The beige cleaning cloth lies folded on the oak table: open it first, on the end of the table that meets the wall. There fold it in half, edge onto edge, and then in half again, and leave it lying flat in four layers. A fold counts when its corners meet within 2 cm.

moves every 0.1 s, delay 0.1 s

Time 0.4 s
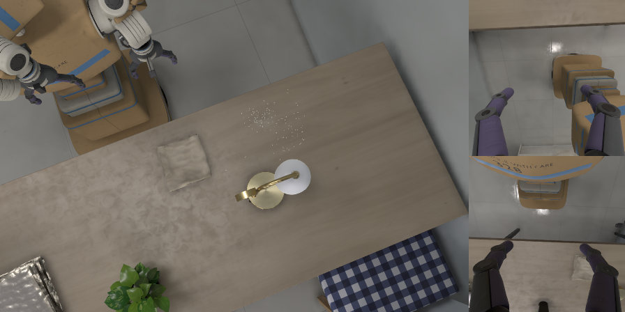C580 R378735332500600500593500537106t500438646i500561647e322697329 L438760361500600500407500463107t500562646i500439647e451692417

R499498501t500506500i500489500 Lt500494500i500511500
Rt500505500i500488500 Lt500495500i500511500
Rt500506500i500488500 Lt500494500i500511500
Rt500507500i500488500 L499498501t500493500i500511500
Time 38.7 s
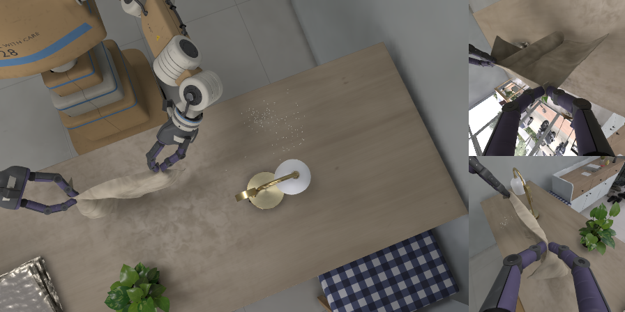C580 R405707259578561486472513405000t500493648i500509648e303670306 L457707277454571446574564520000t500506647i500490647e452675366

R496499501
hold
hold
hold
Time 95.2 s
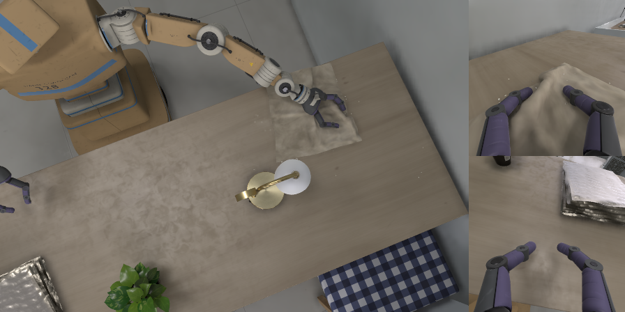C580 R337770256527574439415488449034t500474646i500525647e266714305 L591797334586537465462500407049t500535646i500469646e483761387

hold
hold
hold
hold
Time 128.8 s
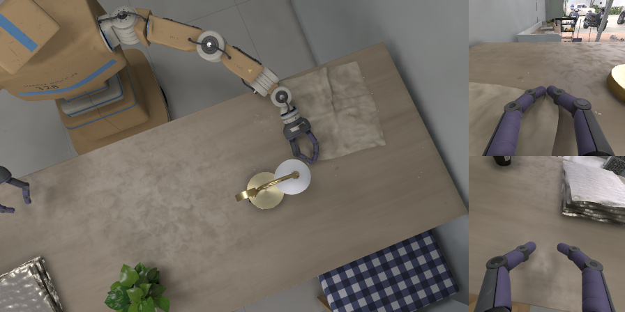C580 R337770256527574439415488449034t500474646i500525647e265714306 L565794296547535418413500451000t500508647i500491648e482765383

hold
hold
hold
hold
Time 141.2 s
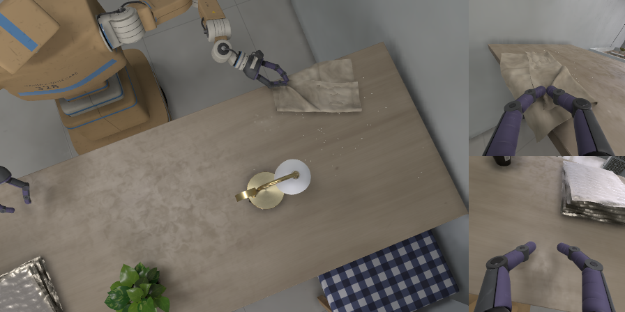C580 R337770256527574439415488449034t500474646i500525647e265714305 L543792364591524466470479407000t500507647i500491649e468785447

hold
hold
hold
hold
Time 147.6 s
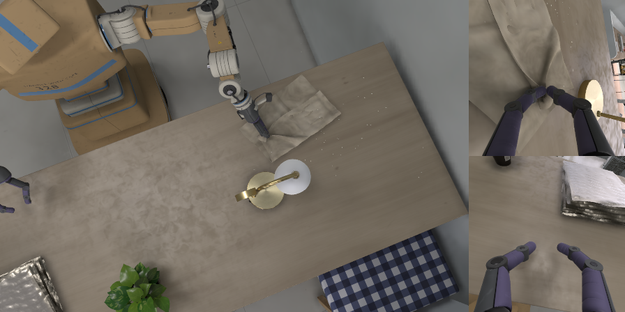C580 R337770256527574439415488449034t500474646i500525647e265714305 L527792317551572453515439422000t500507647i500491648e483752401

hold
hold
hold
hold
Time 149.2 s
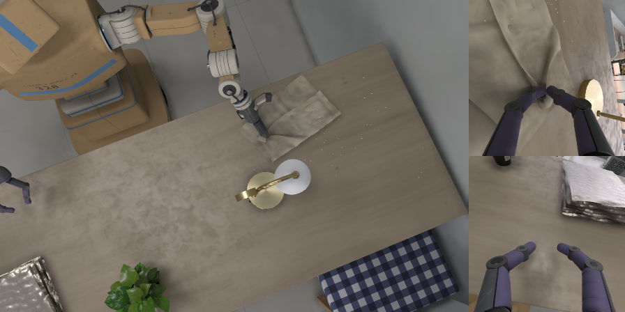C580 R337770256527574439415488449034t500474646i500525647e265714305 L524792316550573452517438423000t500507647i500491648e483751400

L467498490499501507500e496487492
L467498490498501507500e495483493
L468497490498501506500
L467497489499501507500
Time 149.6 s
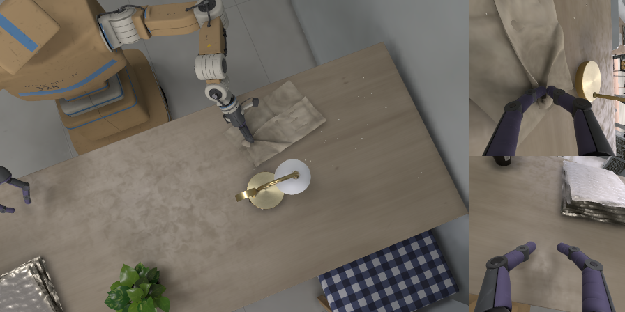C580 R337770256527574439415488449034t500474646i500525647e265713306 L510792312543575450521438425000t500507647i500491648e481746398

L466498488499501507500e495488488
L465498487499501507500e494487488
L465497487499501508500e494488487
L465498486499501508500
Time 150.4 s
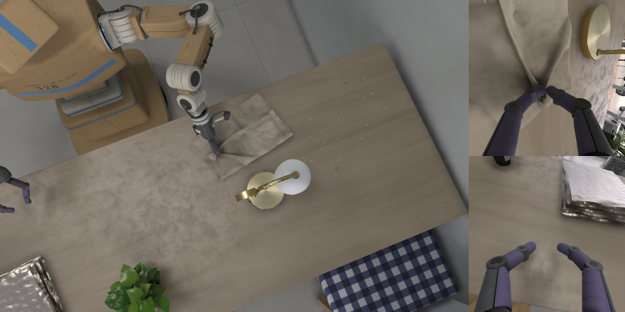C580 R337770256527574439415488449034t500474646i500525647e266713305 L482792300525581447532441426000t500507647i500491648e477739387

L467498484499501506500
L466498483499501507500
L467498482499501506500
L466499482499501506500e488494478
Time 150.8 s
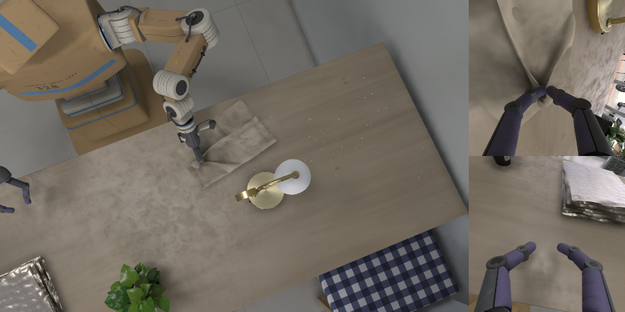C580 R337770256527574439415488449034t500474646i500525647e266713306 L468792292517582445536443426000t500507647i500491648e474737379

L467498482499501506500
L467498482499501506500
L468498483500501506500
L469498484500501506500
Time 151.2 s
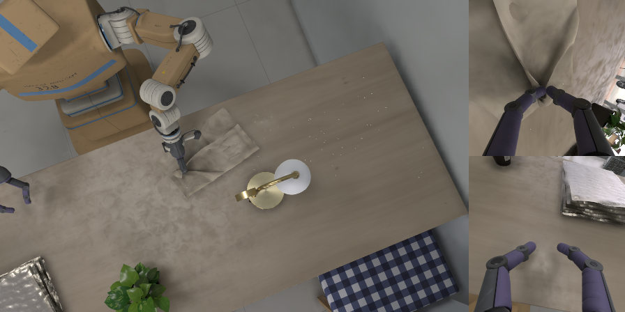C580 R337770256527574439415488449034t500474646i500525647e266713306 L454792284510583445540446426000t500507647i500491648e469735371

L470498485499501506500
L473499487499501505500
L475499488499500504500
L476498488499500504500
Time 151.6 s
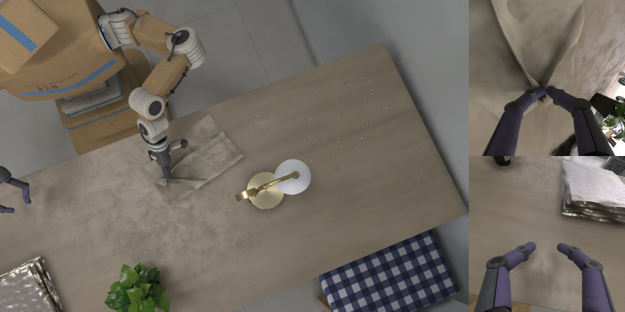C580 R337770256527574439415488449034t500474646i500525647e266713306 L442792278503583444543449426000t500507647i500491648e464735364

L477498489499500504500
L485499493
L494499498
L499498501500501500500
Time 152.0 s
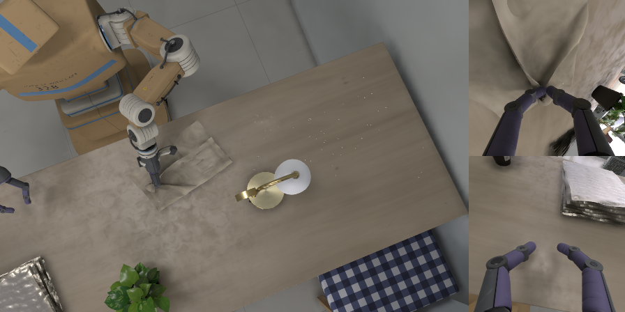C580 R337770256527574439415488449034t500474646i500525647e265713306 L435792274500583444545450426000t500507647i500491648e461735360

hold
hold
hold
L500499501
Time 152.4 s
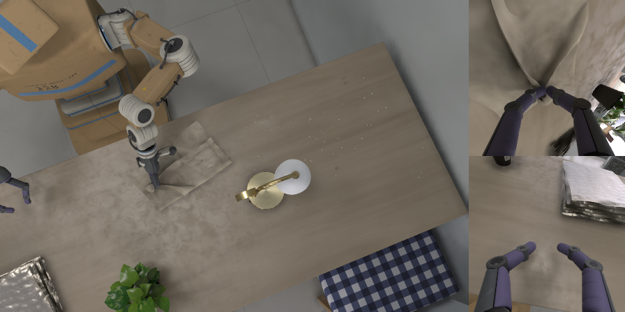C580 R337770256527574439415488449034t500474646i500525647e265713306 L435792274499583444545450426000t500507647i500491648e461735360

L501499501
L502500501
L502500501
hold
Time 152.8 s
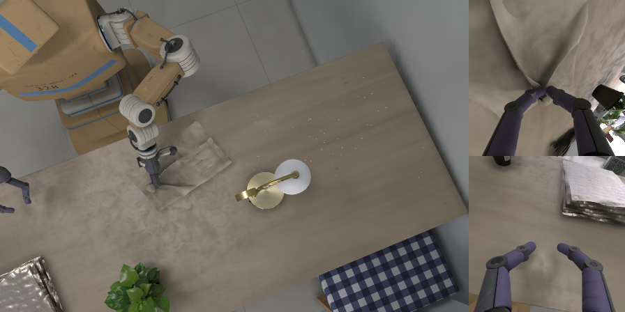C580 R337770256527574439415488449034t500474646i500525647e265713306 L435792274499583444545450426000t500507647i500491648e462735361

hold
hold
hold
Rt500501500i500499500
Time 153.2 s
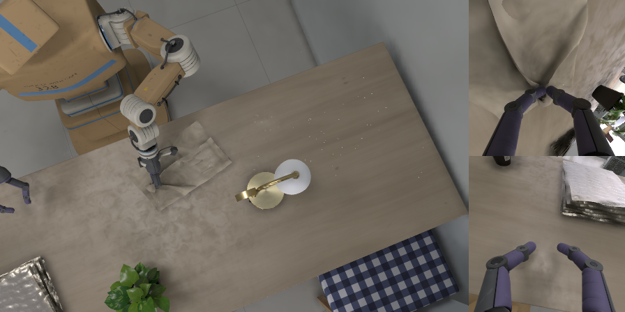C580 R337770256527574439415488449034t500474646i500525647e265713306 L436792274499583444545450426000t500507647i500491648e462736361

Rt500503499i500496499 Lt500495497i500510495
Rt500506498i500491497 Lt500504499i500500497
Rt500502499i500497499 Lt500514499i500489498
Rt500504499i500494499 Lt500516500i500486499
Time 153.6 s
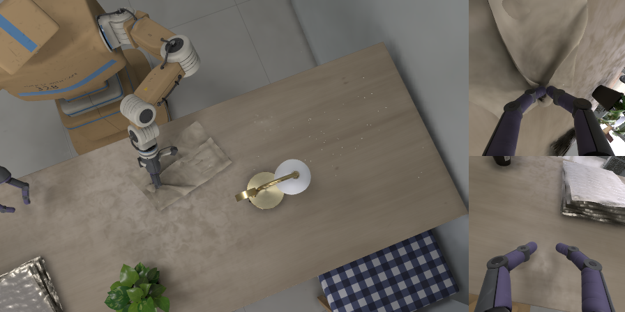C580 R337770256527574439415488449024t500478645i500519645e265713306 L436792274499583444545450426005t500512646i500490646e462735361

Rt500498501i500504502 Lt500512500i500487500
hold
hold
hold
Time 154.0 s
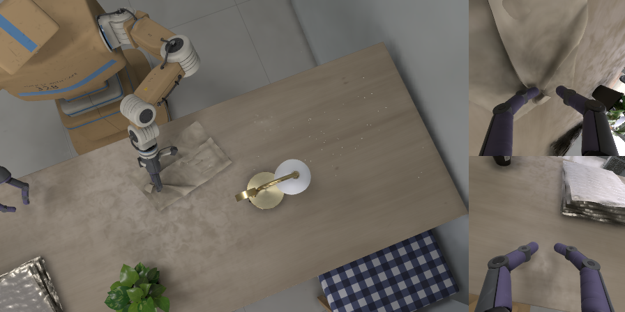C580 R337770256527574439415488449028t500477646i500521646e265713306 L436792274499583444545450426029t500524646i500478646e462735361

hold
hold
hold
hold
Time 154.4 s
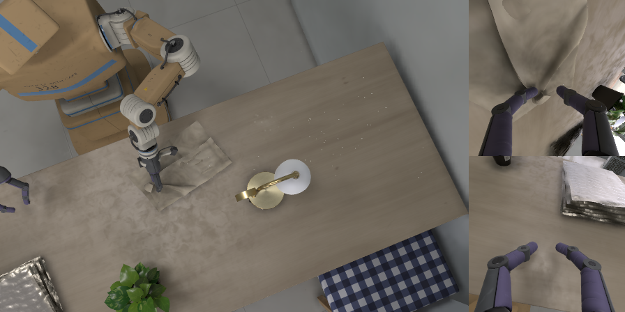C580 R337770256527574439415488449029t500477646i500522647e265713306 L436792274499583444545450426030t500524646i500477646e462735361

R510499505501496499500
R527500511502489499500
R539501516503484500500 L500492502500499500500
R542501517504483500500 L500481504500497501500e494489502
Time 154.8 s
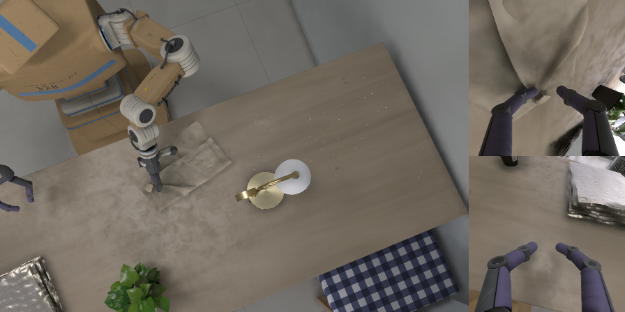C580 R344770258533575443420490440029t500477646i500522647e269714304 L436792274499583444545450426030t500524646i500477646e461735361

R543501517504482499500 L502473508500495503500e495486506
R543501516503482498500 L504474512500494504500
R542502516503482498500 L510481518500492506500e506492515
R543502516504482499500 L515486525500489508500e512493524
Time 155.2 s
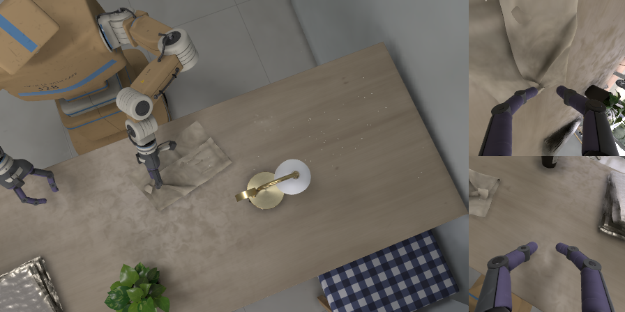C580 R363772265546578457438494422029t500477646i500522647e277716301 L437783277500583444552452430030t500524646i500477646e462730366

R541503515503484499500 L519491531500486510500e517498528
R539505514502485499500 L520493534500485511500
R536507512502487499500 L520493534500485512500e518505530
R535509511501489500500 L520494534501485512500e515504533
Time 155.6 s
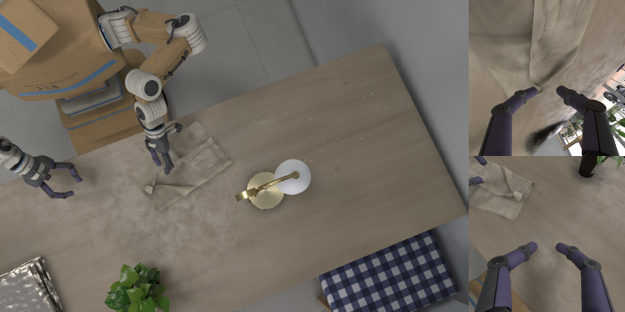C580 R380774272554579472457498410029t500477646i500522647e288718298 L445779290499582443572461442030t500524646i500477646e470730379

R534509509500491500500 L520497533501485511500e514506531
R533510509501491500500 L519500532500485511500e514511529
R533510509501491499500 L519503531500485511500
R532512509500491500500 L518507530501485512500
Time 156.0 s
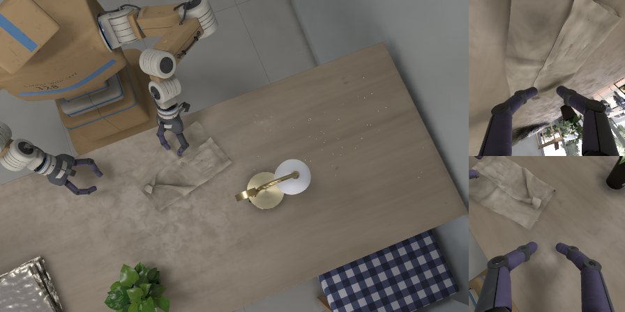C580 R395778276557580481470499405029t500477646i500522647e301722298 L454779303498581442588474460030t500524646i500477646e476735393

R532511508500491500500 L518508529501485512500
R532510508501491500500 L517510528501485511500
R533511509501490500500 L518511528501485511500
R533510509500491499500 L517511528500486511500
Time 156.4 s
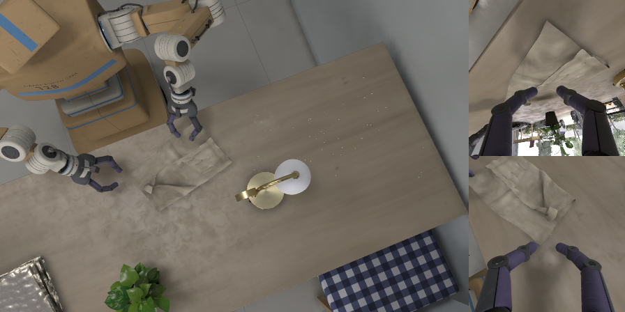C580 R409784279558581490483500402029t500477646i500522647e315727301 L462784315497581442598490480030t500524646i500477646e481744405

R525507507500493499500 L513509522500489509500
hold
R501499501
hold
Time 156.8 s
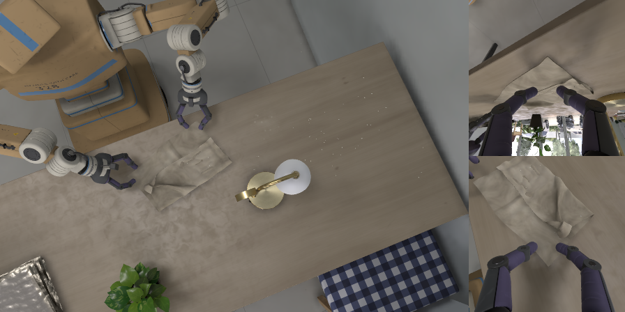C580 R417786281558581495491500400029t500477646i500522647e321730303 L466787322495581441600500493030t500524646i500477646e482749411

hold
hold
R498499501
R497499500 L498498501
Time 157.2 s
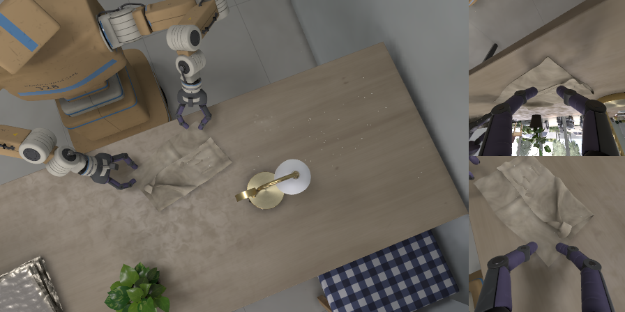C580 R417786281559581495491500400029t500477646i500522647e321730303 L466787322496581441600500493030t500524646i500477646e482749410

R497499500
hold
L499498500
hold
R498501500 L499501501
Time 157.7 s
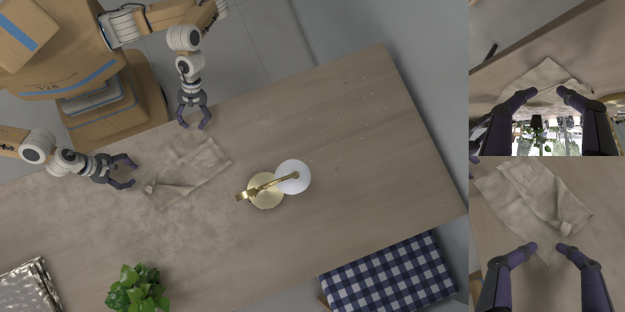C580 R417787281559581495490500400029t500477646i500522647e321730303 L466787322496581441600500493030t500524646i500477646e482749410

R497512500499498500500 L500511501500502500500
R496521499499496500500 L501520501500504500500
R497521500 L501520501
R498514500 L499513501
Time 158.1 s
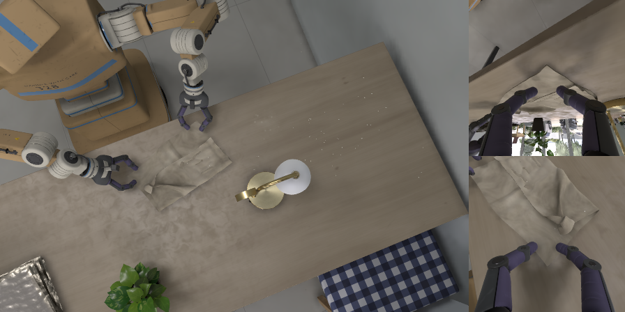C580 R416794281559581496494500400029t500477646i500522647e320733300 L467794322493581442599500489030t500524646i500477646e483753412

R498507501 L499506501
hold
hold
L498498501
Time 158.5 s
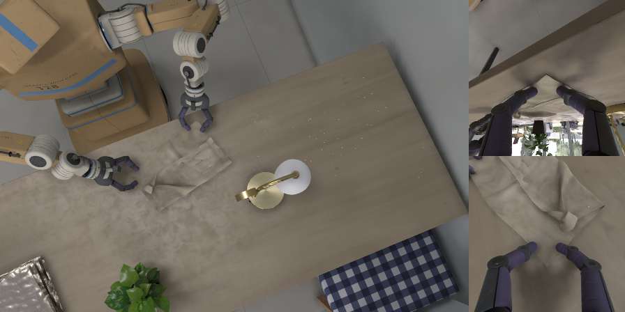C580 R416796281559581496494499400029t500477646i500522647e320734299 L467796322493581442599500489030t500524646i500477646e483754412

hold
hold
hold
hold
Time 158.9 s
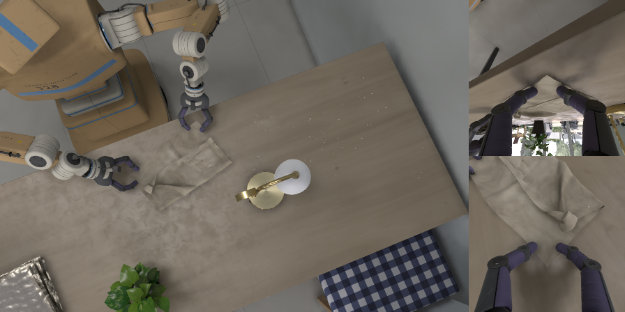C580 R416796281559581496494500400029t500477646i500522647e320734299 L467796322493581442599500489030t500524646i500477646e483754413

L499499500
R498500501 L499500500
R498501501 L499501501
R499502500 L499501501
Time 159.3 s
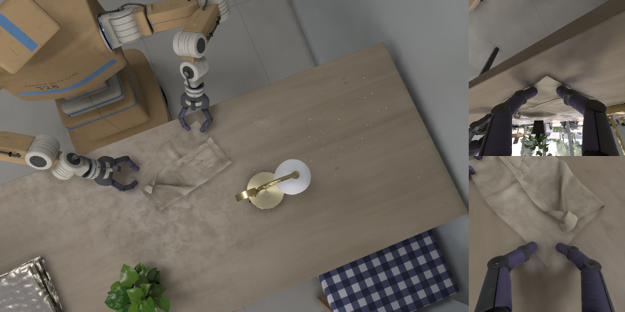C580 R416796281559581496494499400029t500477646i500522647e319734299 L467796322493581442599500489030t500524646i500477646e483754413

hold
Ri500501500 Li500500501
Rt500500501 Lt500498500i500503500
Lt500495499i500508498
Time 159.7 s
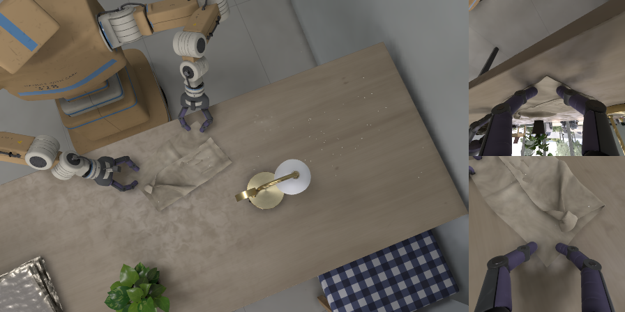C580 R416796281559581496494500400029t500476646i500522646e320735299 L467796322494581441599500489029t500524646i500477646e483754413

Lt500494499
Lt500496499i500505499
Ri500501500 Li500501500
Lt500500501i500499501
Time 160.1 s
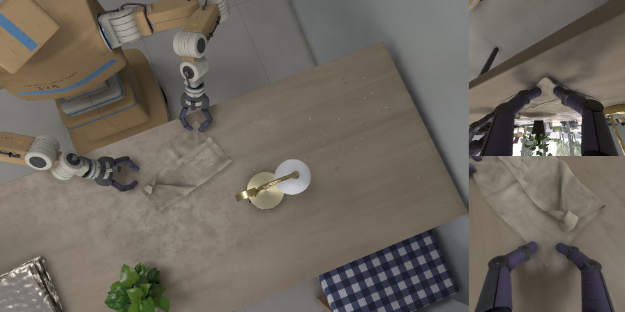C580 R416796281559581497494500400029t500477646i500523646e320735299 L467796322494581441599500489018t500519645i500484645e483754413

R499501501t500505500i500496500 L498500500t500497500i500503500
R500501502 Lt500495499i500506498
R501500502t500505500i500496500 L497501499t500494499i500507498
Rt500505500i500496500 L497500499i500506498
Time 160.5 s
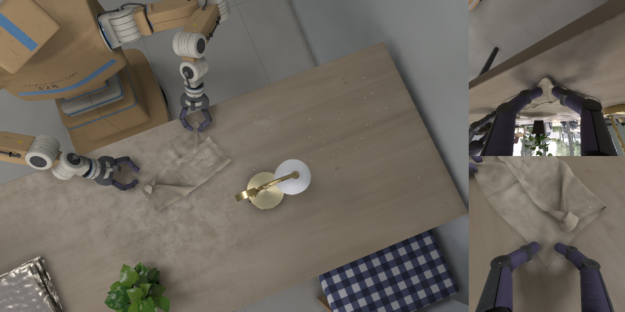C580 R417796281559581497494500400022t500481646i500519646e320735299 L466796322494581441599500489010t500514644i500488644e483754412

R501500501t500505500i500496500 L497500500t500497500i500505499
R501501502t500505500i500496500 L496500500t500497499i500504499
R501500502t500505500i500496500 L496500499i500503500
R500500502t500505500i500496500 L497500499t500498500i500503500
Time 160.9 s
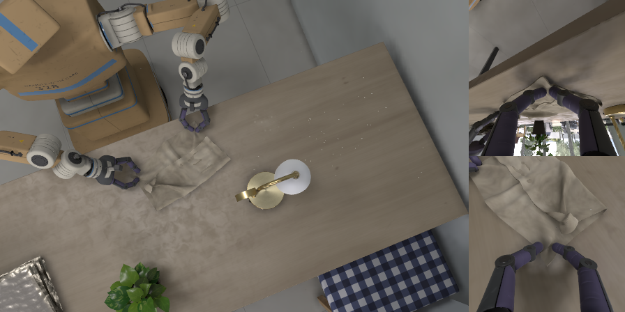C580 R418796282559581496494500400011t500487646i500515646e321735300 L465796321494581441599500489001t500510643i500493643e483754412

R501500502t500505500i500496500 L497500499t500498500
R501501502t500505500i500496500 L497500499i500502500
R501501502t500504500i500496500 L497501499t500498500i500503499
R500501502t500504500i500496500 L497501499
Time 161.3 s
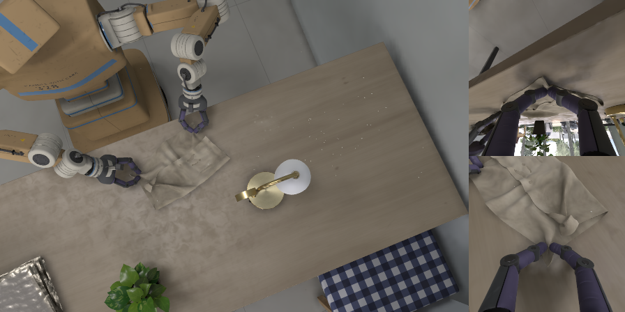C580 R418796282559581496494500400001t500493646i500511646e322735300 L465796321494581441599500489000t500509643i500494644e483753411

R500501502t500504500i500495500 L497500500t500498500
Rt500505500 Li500503499
Rt500502499i500497499 L498500500i500503499
Rt500506497i500490496 Lt500498500
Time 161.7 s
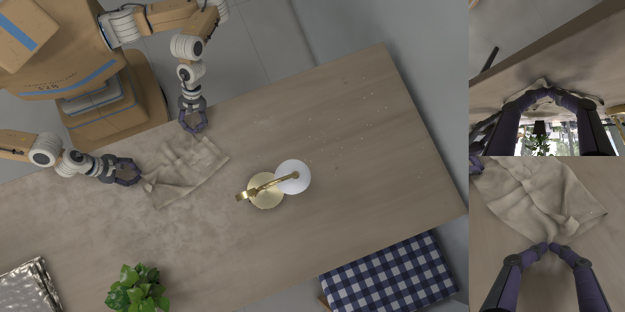C580 R419796283559581496494500400000t500495647i500511648e322735300 L464796320494581441599500489000t500508643i500495643e483753411

Rt500509496i500486494
hold
Li500503499
Lt500498500i500504499
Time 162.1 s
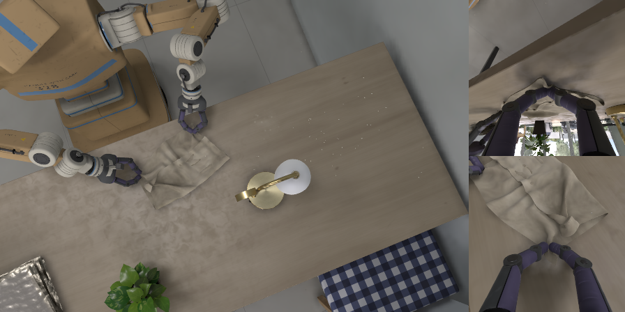C580 R419796283559581496494500400000t500495647i500511647e322735300 L464796320494581441599500489000t500507643i500495643e483753411

hold
hold
R499501501 Lt500498500
R499497501 L499497501i500505498
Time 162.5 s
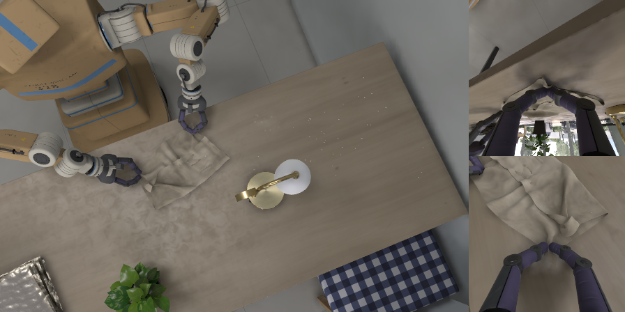C580 R419796283559581496494500400000t500495647i500511647e322735300 L464796320494581441599500489000t500507644i500495644e483753411

R499490501e503491504 L498490501t500497499e501498496
R499481501t500508496i500488495e503482506 L498481501e502492494
R498473502t500505498i500491497e502476508 L498474501499500499500t500497499i500504499e501485495
R498470501i500492497e503476509 L499469501t500496499i500506498e500483494
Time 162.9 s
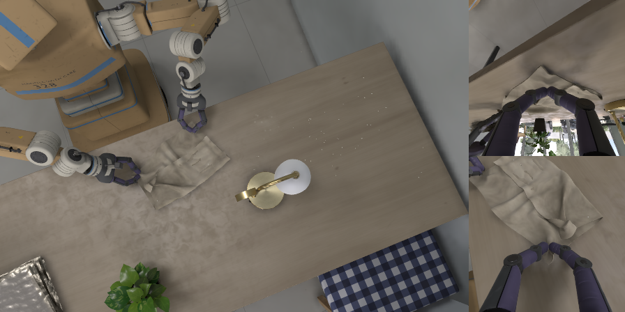C580 R419789283559581496494499400000t500495647i500511647e322728303 L464790321494581441599500489000t500507644i500494644e483749409

R499504501e503505498 L499504501500500500500t500499502i500500502e500499501
Re503518495 Lt500498501i500501502e500511501
Lt500499500i500500501
R498494500 Lt500496498i500505498
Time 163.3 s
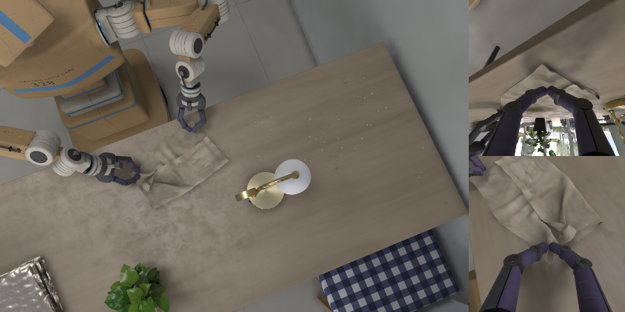C580 R419791283559581496494500400000t500495647i500511647e322729302 L464792320494581441599500489000t500507646i500493647e483751409

L497497502500500500500t500492497i500511495
L498499501t500493497
R499500500 Lt500497499i500505498
hold
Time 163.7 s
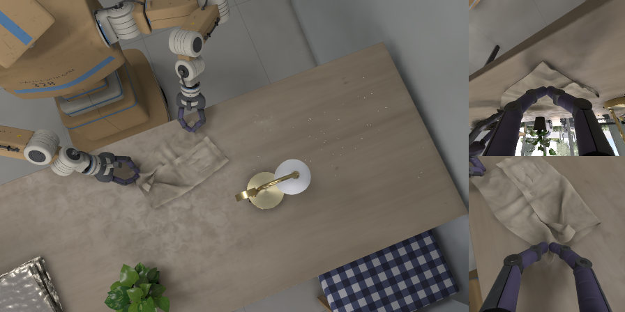C580 R419791283559581496494500400000t500495647i500511647e322729302 L464791321493581441599500489000t500506646i500494646e483751409

Li500504498
Lt500497498
hold
hold
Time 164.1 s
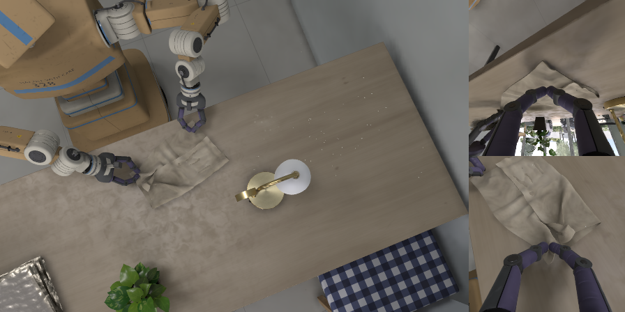C580 R419791283559581496494500400000t500495647i500511647e322729302 L464791321493581441599500489000t500507646i500494646e483751409

Lt500498499
Li500504498
hold
hold
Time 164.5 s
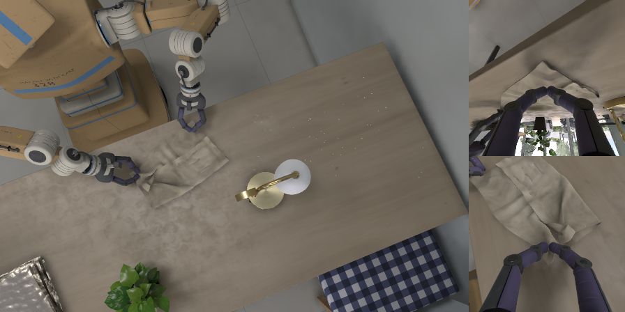C580 R419791283559581496494500400000t500495647i500511647e322729302 L464791321493581441599500489000t500507646i500494646e483751409

hold
Li500503499
hold
hold
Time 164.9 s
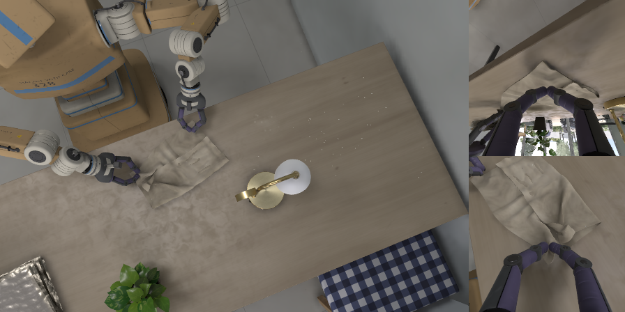C580 R419791283559581496494500400000t500495647i500511647e322729302 L464791321493581441599500489000t500507646i500494646e483751409

hold
hold
hold
hold
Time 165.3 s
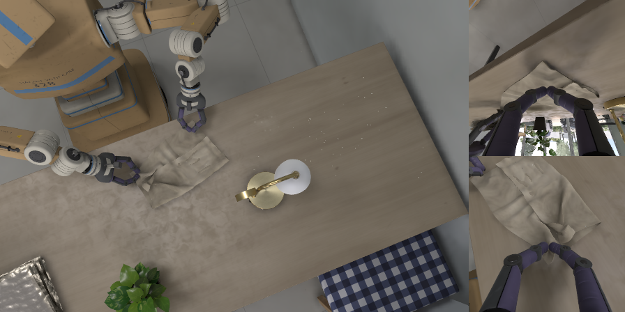C580 R419791283559581496494500400000t500495647i500511647e322729302 L464791321493581441599500489000t500507646i500494646e483751409

hold
hold
hold
hold
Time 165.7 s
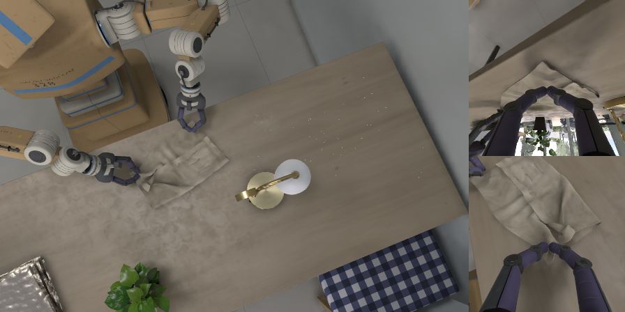C580 R419791283559581496494500400000t500495647i500511647e322729302 L464791321493581441599500489000t500507646i500494646e483751409

Lt500501499i500500499
Lt500510500i500490500
Lt500518501i500482501
Lt500517501i500482501
Lt500510500
Lt500503500i500495500
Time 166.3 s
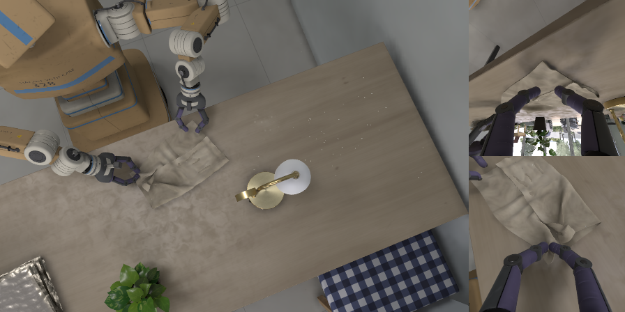C580 R419791283559581496494500400000t500495647i500511647e322729302 L464791321493581441599500489031t500525646i500477647e483751409

hold
hold
Lt500499500i500501500
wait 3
L498500502
L498501503500501500500
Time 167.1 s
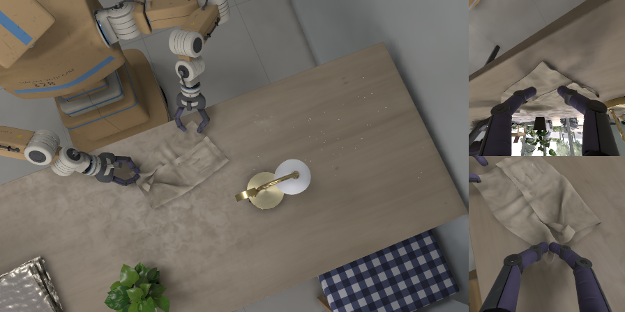C580 R419791283559581496494500400000t500495647i500511647e322729302 L464791321493581441599500489034t500526646i500475647e483751409

L498502504
L497502504500501499500
L497503503500501499500
L498504501
